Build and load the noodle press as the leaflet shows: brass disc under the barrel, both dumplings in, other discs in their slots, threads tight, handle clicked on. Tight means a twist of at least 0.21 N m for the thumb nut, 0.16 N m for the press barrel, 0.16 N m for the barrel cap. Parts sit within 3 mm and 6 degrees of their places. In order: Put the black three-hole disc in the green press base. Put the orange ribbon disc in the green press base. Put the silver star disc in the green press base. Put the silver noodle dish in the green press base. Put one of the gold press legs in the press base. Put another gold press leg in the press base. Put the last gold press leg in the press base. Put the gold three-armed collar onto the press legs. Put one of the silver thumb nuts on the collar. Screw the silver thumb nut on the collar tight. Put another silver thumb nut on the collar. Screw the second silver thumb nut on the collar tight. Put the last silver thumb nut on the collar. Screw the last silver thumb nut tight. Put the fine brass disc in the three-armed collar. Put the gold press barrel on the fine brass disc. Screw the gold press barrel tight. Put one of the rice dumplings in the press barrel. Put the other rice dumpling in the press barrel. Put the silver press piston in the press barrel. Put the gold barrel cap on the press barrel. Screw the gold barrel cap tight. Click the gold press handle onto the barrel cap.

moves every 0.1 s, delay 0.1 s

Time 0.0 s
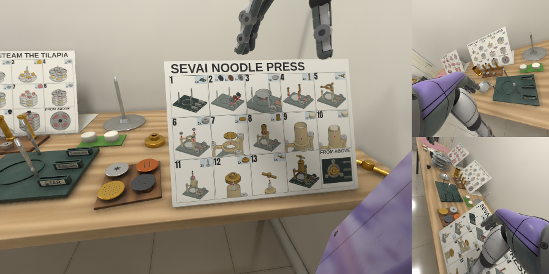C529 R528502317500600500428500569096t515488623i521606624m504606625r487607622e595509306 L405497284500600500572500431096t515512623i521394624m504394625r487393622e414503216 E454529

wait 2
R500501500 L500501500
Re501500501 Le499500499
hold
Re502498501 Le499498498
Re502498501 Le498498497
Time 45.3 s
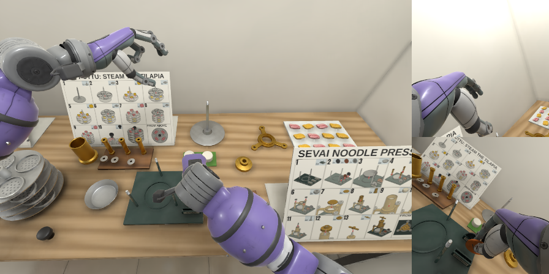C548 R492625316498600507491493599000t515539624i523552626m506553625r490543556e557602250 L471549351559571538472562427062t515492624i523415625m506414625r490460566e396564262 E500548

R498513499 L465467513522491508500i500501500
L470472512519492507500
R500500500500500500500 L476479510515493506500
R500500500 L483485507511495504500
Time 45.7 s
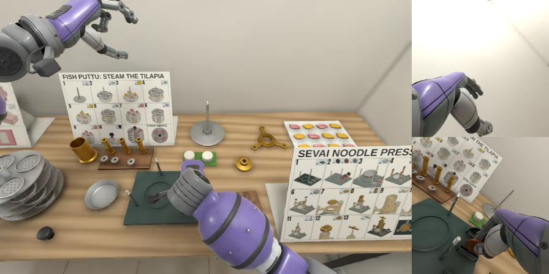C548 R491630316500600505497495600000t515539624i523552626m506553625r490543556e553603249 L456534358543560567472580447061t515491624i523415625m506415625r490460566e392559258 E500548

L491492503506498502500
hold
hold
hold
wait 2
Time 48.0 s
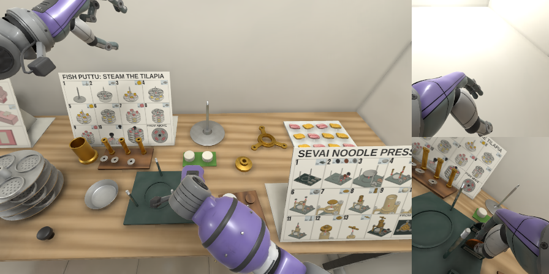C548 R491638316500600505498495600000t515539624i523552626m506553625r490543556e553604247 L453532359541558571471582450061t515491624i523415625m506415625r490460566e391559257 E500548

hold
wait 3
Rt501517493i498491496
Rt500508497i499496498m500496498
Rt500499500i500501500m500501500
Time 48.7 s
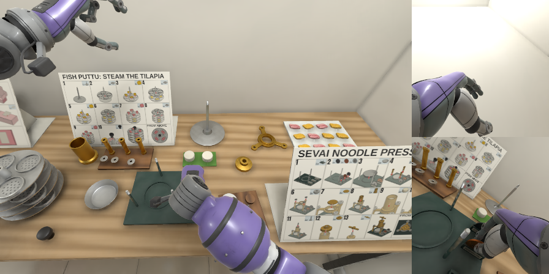C548 R491638316500600505498495600000t515539624i523553626m506553625r490543556e553604247 L453532359541558571471582450061t515491624i523415625m506415625r490460566e391559257 E500548

Ri500501500
Rt500499500i500502500m500502500
Rt500498500i500502500m500502500
Rt500496500i500504500m500504500
Rt500496500i500506500m500505500r500498504
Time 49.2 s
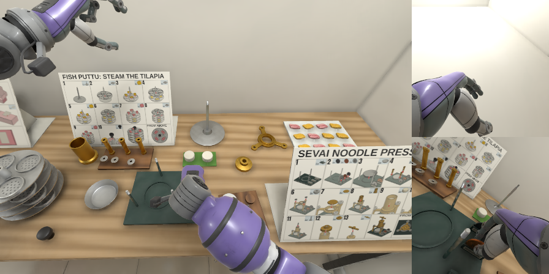C548 R491638316500600505498495600005t514536624i524555626m506556625r490543556e553604247 L453532359541558571471582450061t515491624i523415625m506415625r490460566e391559257 E500548

Rt500498500i500504500r500499505
Rr500499505
Ri500501500m500501500r500499506
Rt501495500i500506500m500506500r500499505
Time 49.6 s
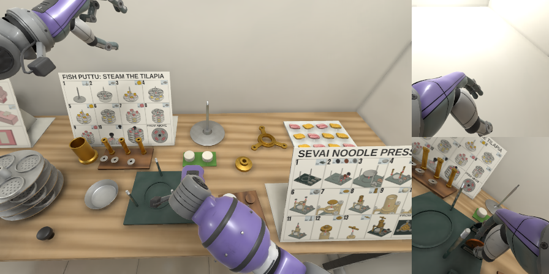C548 R491638316500600505498495600012t514533624i524560626m506560625r490541561e553604247 L453532359541558571471582450061t515491624i523415625m506415625r490460566e391559257 E500548

hold
Rm500504500
R500499500t500498500
R500492500
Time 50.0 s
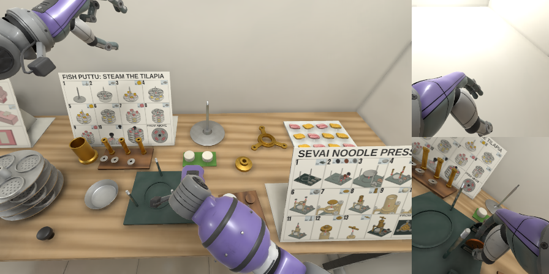C548 R491638316500600505498495600022t515528624i524566626m506566625r490540566e553604247 L453532359541558571471582450061t515491624i523415625m506415625r490460566e391559257 E500548

R500483499
R502475499500499500500
R504472500t500499500i500501500m500501500
R512474499499493500500t500494500i500506500m500506500
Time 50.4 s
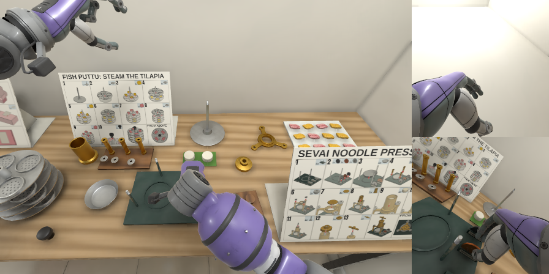C548 R492629316500600505497495600023t515528624i524566626m506566625r490540566e553603248 L453532359541558571471582450061t515491624i523415625m506415625r490460566e391559257 E500548

R521479497499485500500t500499500i500501500m500501500
R529486495499480500500t500495500i500505500m500505500
R532489494499478500500t500499500i500501500m500501500e550490503
R534495493499477500500t500494500i500506500m500506500e555486501
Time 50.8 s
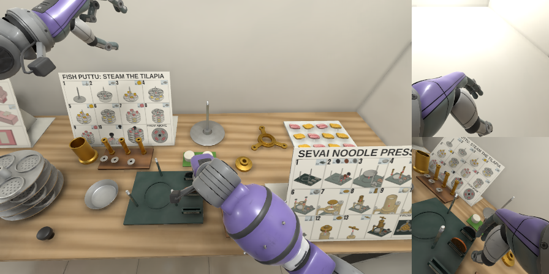C548 R502622314499600504472496596033t515523624i524571626m506571625r490540566e568601250 L453532359541558571471582450061t515491624i523415625m506415625r490460566e391559257 E500548

R537501493499475499500t500499500i500502500m500502500
R537509493499474499500t500494500i500505500m500505500
R534513494499476500500t500499500i500500499m500501500
R529515495499481500500t500494500i500505500m500505500
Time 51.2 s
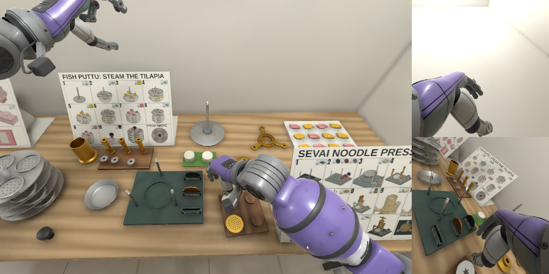C548 R515624312499600503443497582041t515519624i524575626m506575625r490540566e586595249 L453532359541558571471582450061t515491624i523415625m506415625r490460566e391559257 E500548

R522512497499486500500t500490500i500510500m500509500
R512507498499492501500t500488500i500512500m500511500
R505503500
R501501500
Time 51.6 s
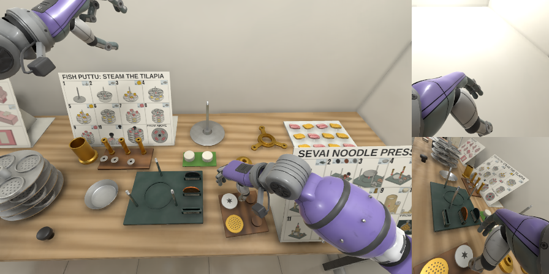C548 R523628310498600502429498571062t515508624i524586625m507585625r490540566e599587247 L453532359541558571471582450061t515491624i523415625m506415625r490460566e391559257 E500548

hold
hold
R500506500500500499500
R500514499
R500523499
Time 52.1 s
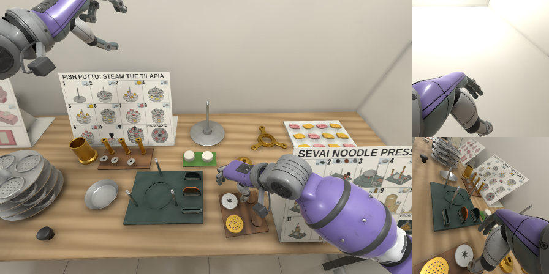C548 R523628311499600501429498571066t515506624i524587625m507587625r490540566e599587247 L453532359541558571471582450061t515491624i523415625m506415625r490460566e391559257 E500548

R500530499500499500500
R500529499
R500526499
R500520500
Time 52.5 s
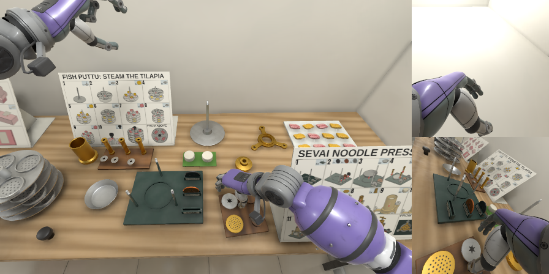C548 R523640310499600501429499570066t515506624i524587625m507587625r490540566e597589244 L453532359541558571471582450061t515491624i523415625m506415625r490460566e391559257 E500548

R501517500
R500510500
R500504500
hold
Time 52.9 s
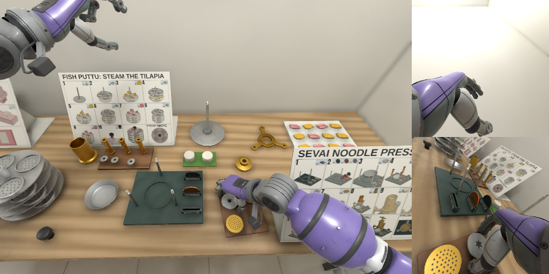C548 R523647310499600501429499570066t515506624i524587625m507587625r490540566e596591243 L453532359541558571471582450061t515491624i523415625m506415625r490460566e391559257 E500548

hold
R500499500
R500498500
R500498500
hold
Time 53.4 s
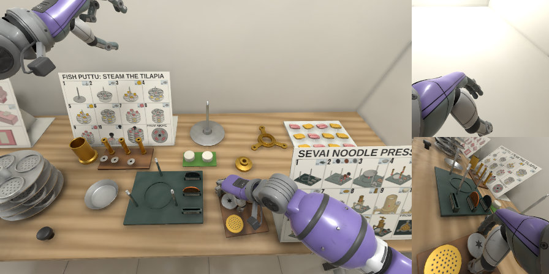C548 R523646310499600501429498570066t515506624i524587625m507587625r490540566e596591243 L453532359541558571471582450061t515491624i523415625m506415625r490460566e391559257 E500548

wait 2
Rt500506500i500495500m500495500
hold
Rt500506500i500495500m500495500
Rt500505500i500495500m500495500
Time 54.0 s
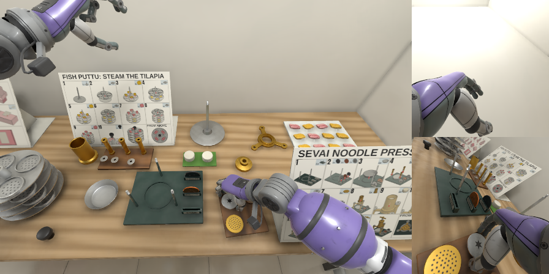C548 R523646310499600501429498570055t515512624i524582625m506582625r490540566e596591243 L453532359541558571471582450061t515491624i523415625m506415625r490460566e391559257 E500548

Rt500504500i500495500m500495500
Rt500504500i500495500m500495500
Rt500501500i500499500m500499500
Rt500505500i500499500m500498499r500500499
Rt500506500r500500497
Rt501507499i500497499m500497499
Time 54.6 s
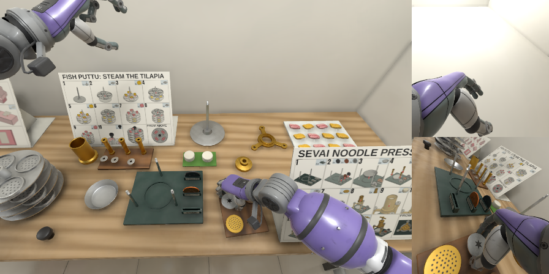C548 R523646310499600501429498570050t515514625i524579625m506578625r490540565e596591243 L453532359541558571471582450061t515491624i523415625m506415625r490460566e391559257 E500548

Ri500497500r500500497
Rr500500497
Rt500506500
R500498500r500501498
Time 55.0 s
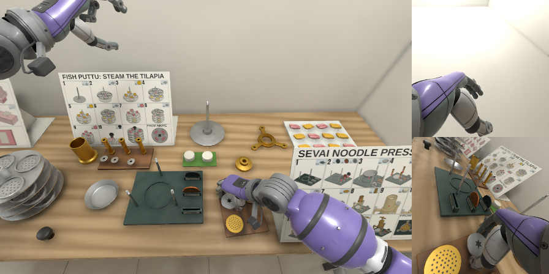C548 R523646310499600501429498570049t515515624i524579626m506578625r490540560e596591243 L453532359541558571471582450061t515491624i523415625m506415625r490460566e391559257 E500548

R500494500
R500486500
R500477500
R500466501498502503500
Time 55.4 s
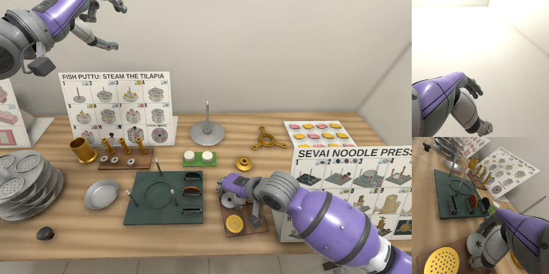C548 R523642310499600501429498570049t515515625i524579626m506578625r490541559e597590243 L453532359541558571471582450061t515491624i523415625m506415625r490460566e391559257 E500548

R500458502494505508500
R500453503491508513500
R501453503490509515500
R500453503490509515500
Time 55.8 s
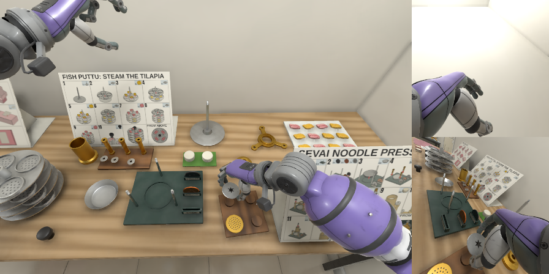C548 R523625310486599493435496576049t515515625i524579626m506578625r490541559e600587246 L453532359541558571471582450061t515491624i523415625m506415625r490460566e391559257 E500548

R500452503490509515500
R500452503490508515500
R500452504490508515500
R500453504490509515500 L503502497499502501500t500497500i500501500m500501500
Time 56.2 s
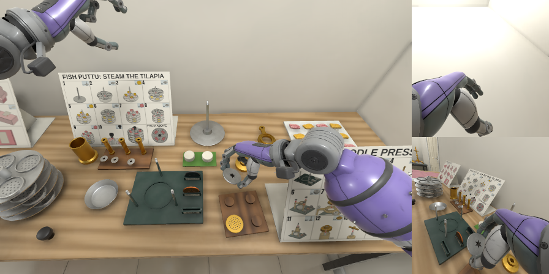C548 R522604311464592482446495584049t515515625i524579626m506578625r490541559e604583249 L453532359541558571471582450061t515491624i523415625m506415625r490460566e391559257 E500548

R499455504490509515500 L509507492498506503500t500494500i500503500m500503500r500499498
R498459504490509515500 L518512486496511506500t500496500i500504500m500505500r500499500
R497462505490509515500 L527517481495515508500t500497500i500502500m500502500
R496466507491509515500 L533521477493518509500t500499500i500501500m500502500
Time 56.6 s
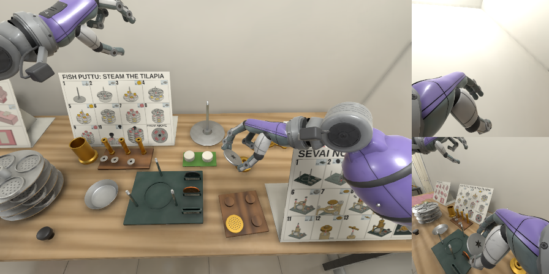C548 R520585313443578476459497591049t515515625i524579626m506578625r490541559e605580252 L459536355545563564461578451053t515486624i523419625m506419625r490459565e389556257 E500548

R493470510492508515500 L535524475492520510500t500501500
R487476515494508514500 L536524474492521511500t500496500i500503500m500503500r500500499
R480485521495508514500 L537525473492522511500t500498500i500502500m500502500r500501500
R477496523496508514500 L537525473492522511500t500496500i500507500m500505500
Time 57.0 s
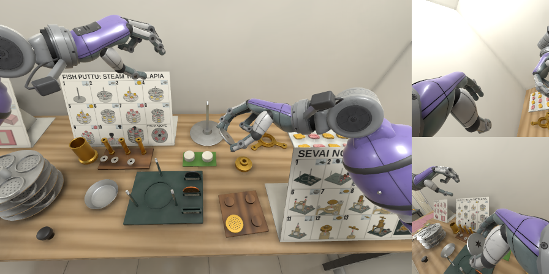C548 R514573319423560477472500596049t515515625i524579626m506578625r490541559e599583256 L476548342550577540434563459048t515484624i523421626m506421625r490460565e392555262 E500548

R477504523497507514500 L538525473492522511500t500496500i500505500m500505500
R481511519497507512500 L537523475492521510500t500491500i500506500m500509500
R486515513498506509500 L533521477493518510500t500496500i500505500m500505500
R492513506499504506500 L527517481494515508500t500496500i500505500m500505500
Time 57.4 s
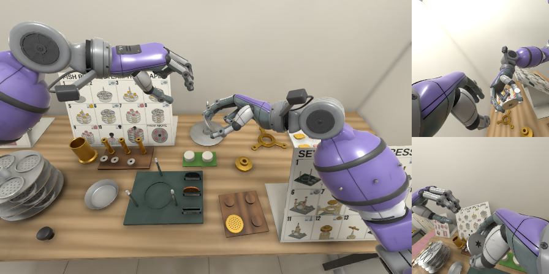C548 R506575327413546482480501598049t515515625i524579626m506578625r490541559e592588257 L489557332547586519418550474035t515478624i523427626m506429625r490460566e398557270 E500548

R497507502 L520512486496511506500t500496500i500506500m500504500
L512507492497507503500
L505503497
L501501499t500495499i500503499m500503499r500499498
